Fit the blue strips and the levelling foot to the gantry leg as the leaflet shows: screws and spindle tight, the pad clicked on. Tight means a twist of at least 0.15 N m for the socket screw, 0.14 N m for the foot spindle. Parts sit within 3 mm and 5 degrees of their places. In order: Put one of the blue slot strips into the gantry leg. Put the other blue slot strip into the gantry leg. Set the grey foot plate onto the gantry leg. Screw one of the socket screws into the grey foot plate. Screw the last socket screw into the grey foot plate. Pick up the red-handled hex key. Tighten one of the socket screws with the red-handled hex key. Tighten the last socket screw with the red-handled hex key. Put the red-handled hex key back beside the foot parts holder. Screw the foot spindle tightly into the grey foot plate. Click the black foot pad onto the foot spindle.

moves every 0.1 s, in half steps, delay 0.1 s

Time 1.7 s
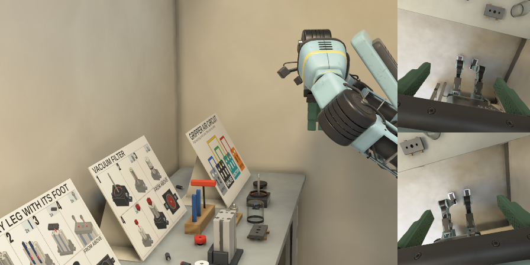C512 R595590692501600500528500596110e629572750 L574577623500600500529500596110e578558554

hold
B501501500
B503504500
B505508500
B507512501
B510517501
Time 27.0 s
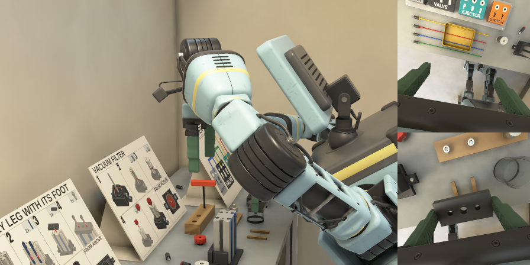C512 R541643659500600500527500596090e595593714 L500577531500600500527500596110e526559468

R464432447
R457450435
R451468424e416464452
R448484420e419468447
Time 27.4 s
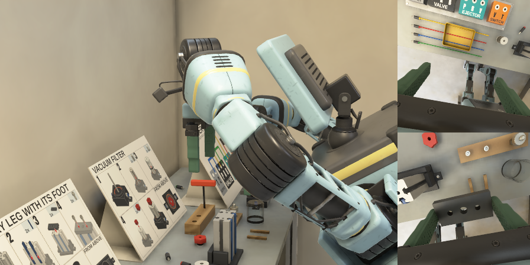C512 R533627648500600500527500596090e581584707 L499577531500600500527500596110e526558468

R446496419e423478446
R447502422e426484441
R452502426e436488443
R458502436e447494448
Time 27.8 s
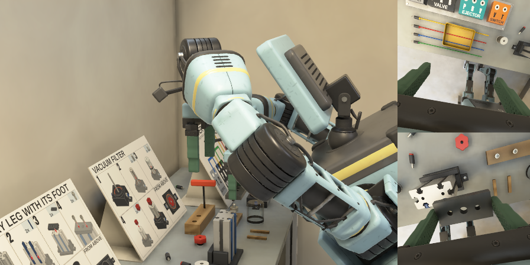C512 R522626631501600500527500596090e563578694 L499577531500600500527500596110e526558468

R468502453e461496459
R479500469e478496475
R491500485
R497498497
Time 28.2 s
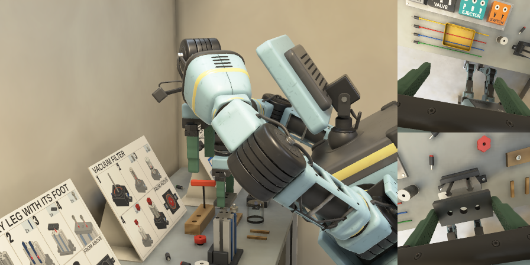C512 R515626620500600500527500596090e554577685 L499577531500600500527500596110e526558468

R500498500
hold
R500502500
R502518501499500502500
R502534501501500503500
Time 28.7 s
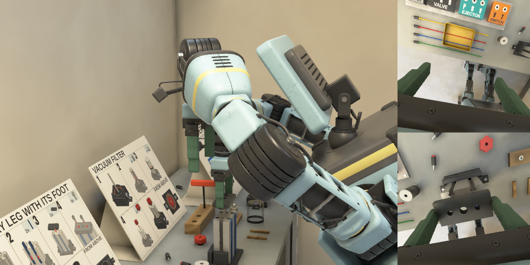C512 R514627619500600500527500596090e553577684 L499577531500600500527500596110e526559468

R502536501501500503500
R500528500
R500518500
R500512500
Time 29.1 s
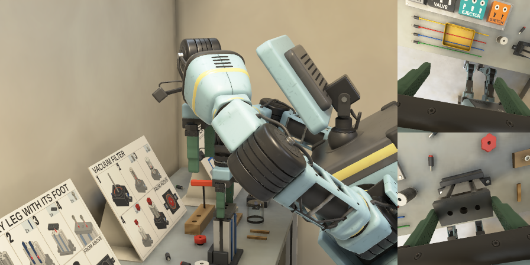C512 R514634619498600500527500596090e553581685 L499577531500600500527500596110e526559468

R500506500
hold
hold
R500502500500500500520
hold
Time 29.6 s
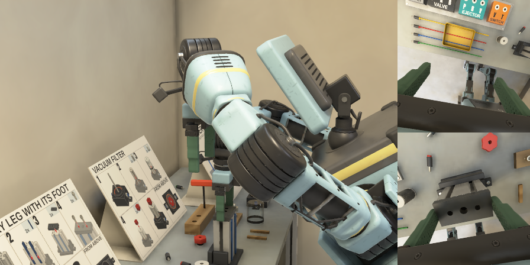C512 R514636619499600500527500596090e553582685 L499577531500600500527500596110e526559468

hold
hold
hold
hold
R501478503
